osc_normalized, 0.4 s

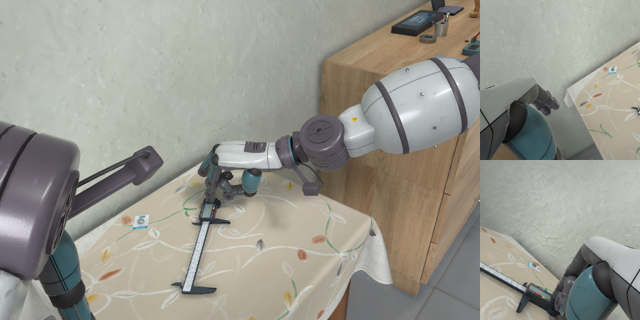R 843 -234 751, 48 31 -82, 69 45 57, 0, tips 30 55 100, 26 58 153, 9 55 93. L 680 126 915, 0 0 -100, -100 0 0, 119, tips 21 14 152, 30 -130 154, 6 -130 154. Camera 340 172 1261, 59 -58 -56, -73 -67 -8

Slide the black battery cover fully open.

[0.005, -0.009, -0.030, 0.000, 0.000, 0.000, 1.00, 0.000, 0.000, 0.000, 0.002, 0.006, 0.008, 0.000, 0.000, 0.000, 0.000, 0.000, 0.000, 0.000, 0.000, 0.000, -1.00, 0.000, 0.000, 0.000, 0.000, 0.000, 0.000, 0.000, 0.000, 0.000]
